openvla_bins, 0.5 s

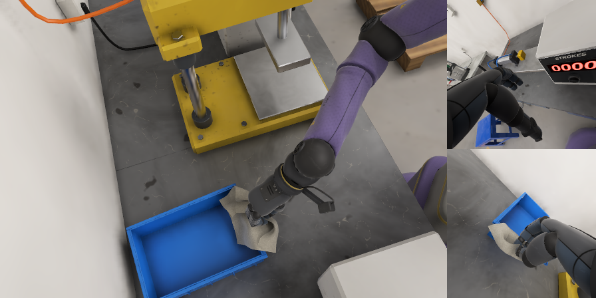R 93 144 784, 10 45 89, -93 35 -7, 0, tips 17 40 102, 26 50 106, 7 50 106. L 527 222 547, 14 39 91, 47 -84 28, 83, tips 17 11 104, 26 -92 107, 7 -92 107. Camera 868, -11 -45 -89

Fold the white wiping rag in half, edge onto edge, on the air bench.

170 122 150 128 128 128 0 128 128 128 128 128 128 128 128 128 128 128 128 128 128 128 255 128 128 128 128 128 128 128 128 128
